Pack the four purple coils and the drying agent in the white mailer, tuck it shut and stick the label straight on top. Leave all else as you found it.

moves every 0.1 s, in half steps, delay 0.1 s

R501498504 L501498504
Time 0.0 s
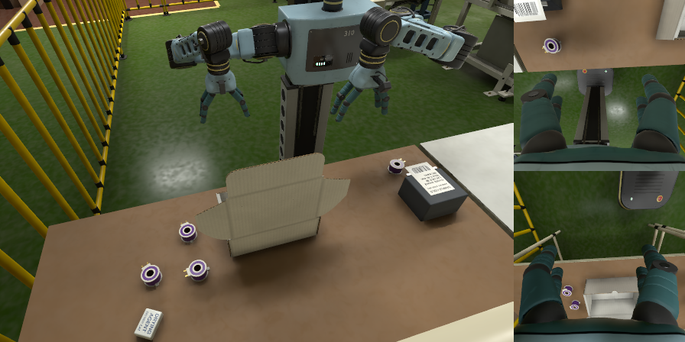C544 R474625444500600500598500521112t519434631i519566631m481566631r481434631e436603501 L569617430500600500402500479112t519566631i519434631m481434631r481566631e634588461

R501494504 L501494504
R501484502e500484500 L501484504e498486501
R503468501e499470498 L501468502e498470501
R503452501e500456496 L501452502e497456499
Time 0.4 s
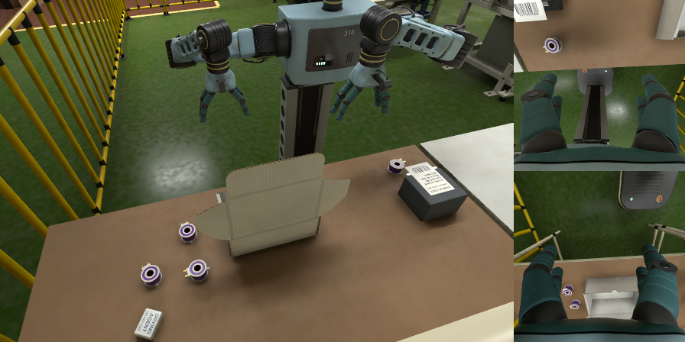C544 R474622444500600500598500521112t519434631i519566631m481566631r481434631e436601501 L569614430500600500402500479112t519566631i519434631m481434631r481566631e634586461

R503436503e500448494 L503438503e496444500
R501438504e500446496 L503440503e498444501
R501446504e499448498 L503446503e497448499
R501450502e500450500 L501452502e497452499
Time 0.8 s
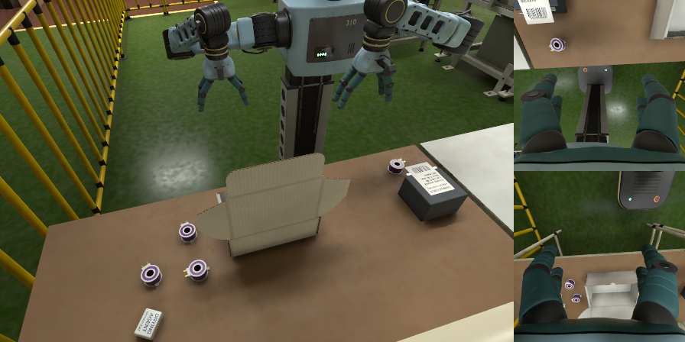C544 R474612444500600500598500521112t519434631i519566631m481566631r481434631e436593500 L569604430500600500402500479112t519566631i519434631m481434631r481566631e634577461

R501448502e500448500 L501448502e497448499
R501444502e500444500 L501444502e498444501
R501446504e500448500 L501446504e500448500
R503446503e500448500 L503448503e500448500
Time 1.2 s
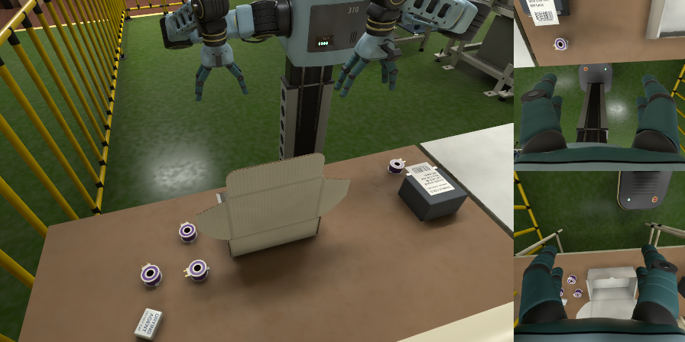C544 R474604444500600500598500521112t519434631i519566631m481566631r481434631e436584500 L569595430500600500402500479112t519566631i519434631m481434631r481566631e634568461

R503446503e500446500 L503446503e500446500
R503450503e501444502 L503450503e500448500
R501460504e500450506 L501460504e502456499
R501476504
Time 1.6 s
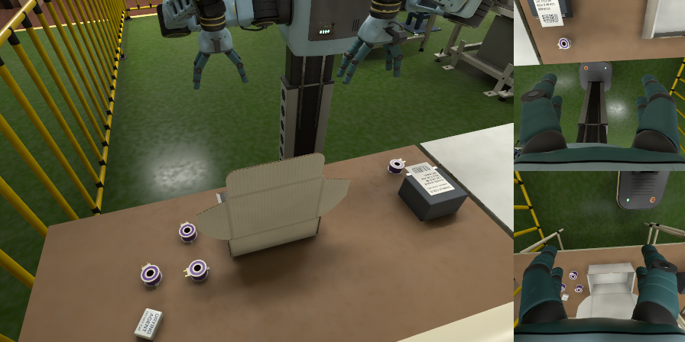C544 R474595444500600500598500521112t519434631i519566631m481566631r481434631e436575501 L569587430500600500402500479112t519566631i519434631m481434631r481566631e634559461

hold
hold
hold
hold
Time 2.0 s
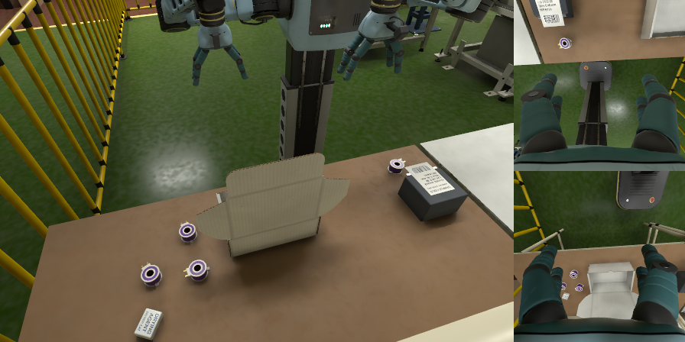C544 R474594444500600500598500521112t519434631i519566631m481566631r481434631e436573501 L569586430500600500402500479112t519566631i519434631m481434631r481566631e634558461

B501497500
B504490501
B507482502
B510474502
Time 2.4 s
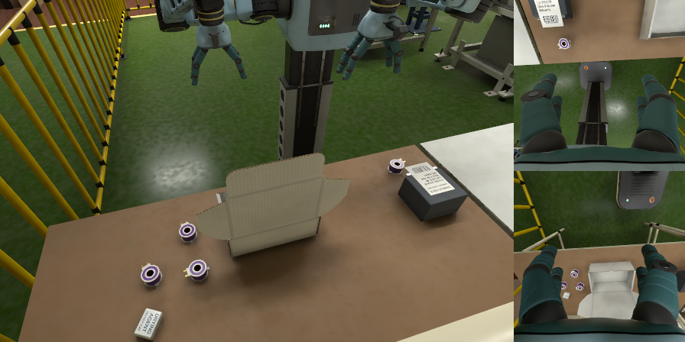C544 R472594442500600500598500521112t519434631i519566631m481566631r481434631e433573499 L567586429499600500402499478112t519566631i519434631m481434631r481566631e631558459

B513467502
B516460503
L498498501 B518455504
B520451505
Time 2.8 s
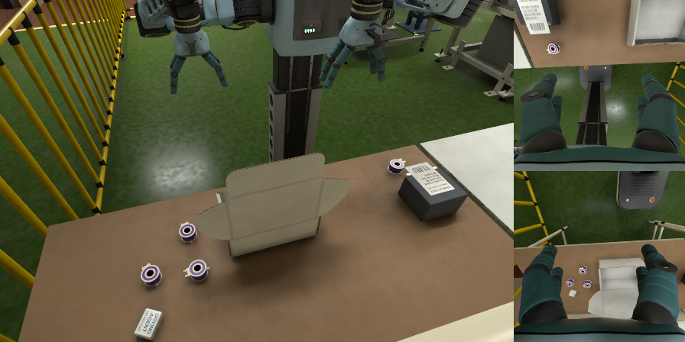C544 R457594431500600500598500522112t519434631i519566631m481566631r481434631e418573487 L552586418500600500403500477112t519566631i519434631m481434631r481566631e616558449

B521447505
B522444504
B522442504
B523442505
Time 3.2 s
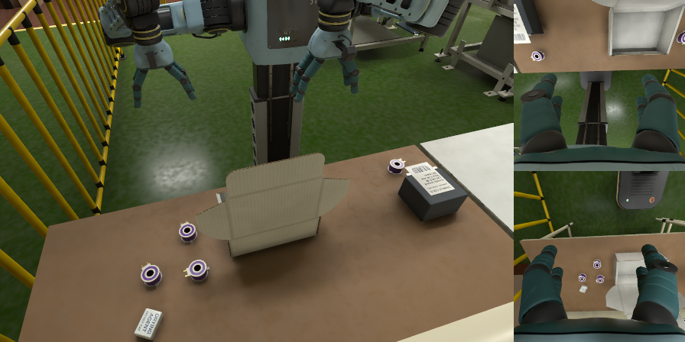C544 R437594415500600500597500524112t519434631i519566631m481566631r481434631e397573471 L532586403500600500403500476112t519566631i519434631m481434631r481566631e596558436

B523442505
B522444505
B521447505
B519451504
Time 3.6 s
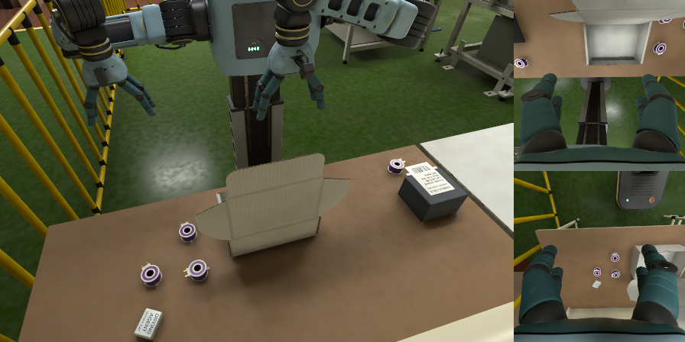C544 R417594398500600500597500525112t519434631i519566631m481566631r481434631e376573454 L512586388500600500403500475112t519566631i519434631m481434631r481566631e576558422

B517455503
B515461503
B513467503
B511474502
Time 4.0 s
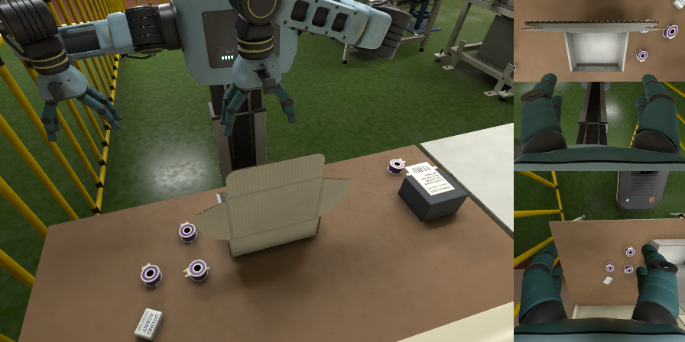C544 R402594387500600500597500526112t519434631i519566631m481566631r481434631e362573442 L498586377500600500404500474112t519566631i519434631m481434631r481566631e562558412

B508482502
B504490501
hold
hold
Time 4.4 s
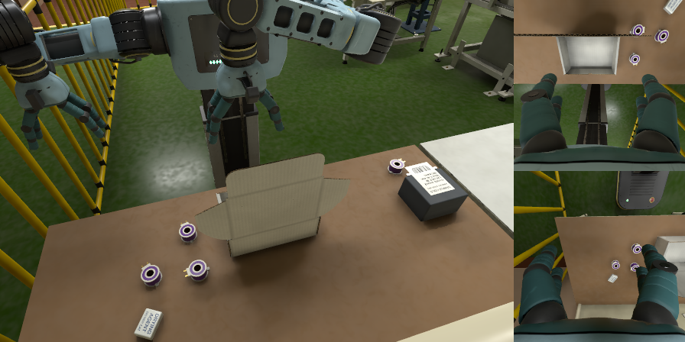C544 R398594383500600500596500526112t519434631i519566631m481566631r481434631e357573438 L494586374500600500404500473112t519566631i519434631m481434631r481566631e558558408

hold
hold
hold
hold
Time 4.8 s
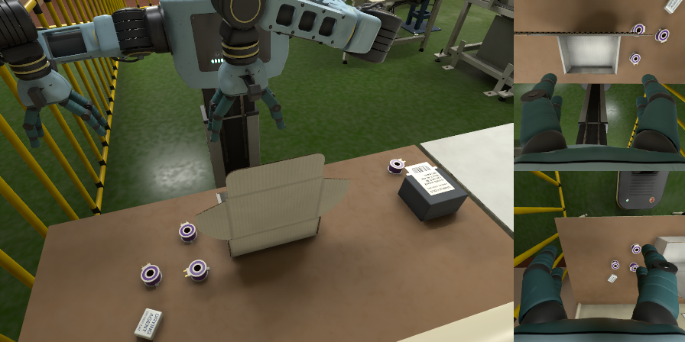C544 R398594383500600500597500526112t519434631i519566631m481566631r481434631e357573438 L494586374500600500404500473112t519566631i519434631m481434631r481566631e557558408

hold
hold
E501500
E514503
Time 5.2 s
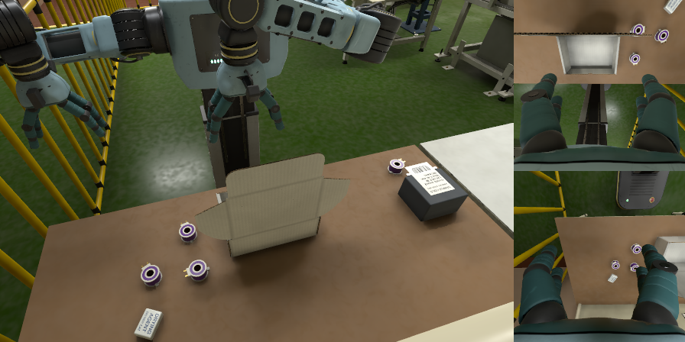C544 R398594383500600500596500526112t519434631i519566631m481566631r481434631e357573438 L494586374500600500404500473112t519566631i519434631m481434631r481566631e557558408

E541508
E574514
E597519
E603520
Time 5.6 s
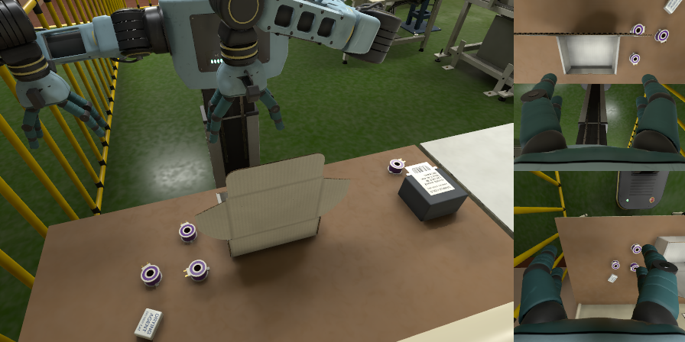C544 R398594383500600500596500526112t519434631i519566631m481566631r481434631e357573438 L494586374500600500404500473112t519566631i519434631m481434631r481566631e557558408

E587517
E556510
hold
hold
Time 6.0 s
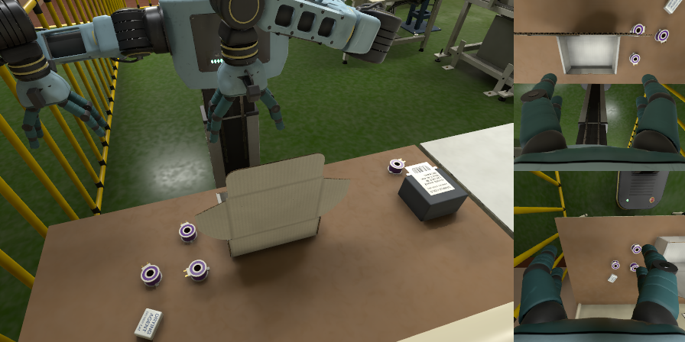C544 R398594383500600500596500526112t519434631i519566631m481566631r481434631e357573438 L494586374500600500404500473112t519566631i519434631m481434631r481566631e557558408

hold
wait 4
R501500502
R504504501501500498500
R507508498501502498500
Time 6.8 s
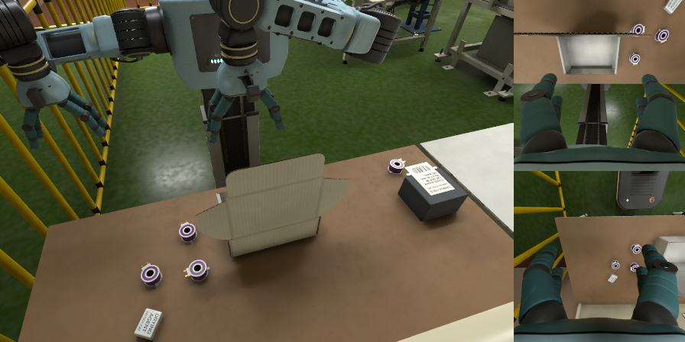C544 R398594383500600500596500526112t519434631i519566631m481566631r481434631e357573438 L494586374500600500404500473112t519566631i519434631m481434631r481566631e557558408

R512514495499502496500e502514494
R517520492500504494500e502518492
R522524489498504491500e505524489
R527530484501504490500e504524486
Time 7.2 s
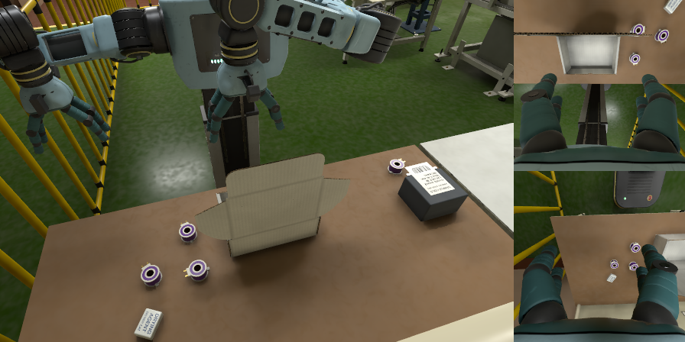C544 R401598382504600500597496524112t519434631i519566631m481566631r481434631e358575437 L494586374500600500404500473112t519566631i519434631m481434631r481566631e557558408

R534536482499502489500e507528481
R538540481499502487500e510532478
R547542479499502487500e511534474
R554544477499502487500e512534472
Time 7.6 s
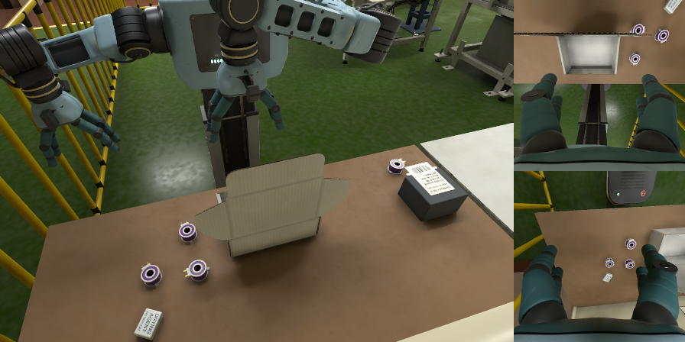C544 R407604378510599501597490523112t519434631i519566631m481566631r481434631e359580433 L494586374500600500404500473112t519566631i519434631m481434631r481566631e557558408

R562546477499500487500e513532468
R568548477499498487500e516534463
R576548479497496487500e519534461
R582546480497494489500e522532456
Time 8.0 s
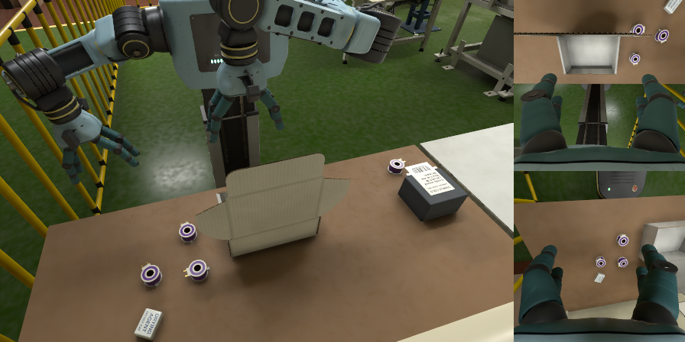C544 R418613374517599501596484524112t519434631i519566631m481566631r481434631e362585427 L494586374500600500404500473112t519566631i519434631m481434631r481566631e557558408

R585544483497494489500e525528453
R587544486496492491500e526522451
R588542488495490495500
R585542492495488497500e527510447
